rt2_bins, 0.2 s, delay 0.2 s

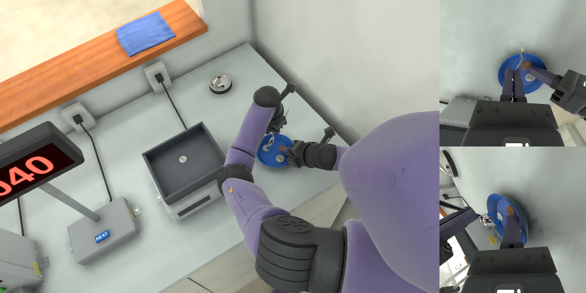R 397 215 20, 38 61 -70, -25 -66 -71, 0. L 436 257 68, 16 -8 -98, -52 -86 -1, 2. Camera -67 166 827, 46 27 -85, 27 -95 -15

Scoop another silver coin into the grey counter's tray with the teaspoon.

0 128 128 128 128 128 128 255 128 128 125 128 128 128 255
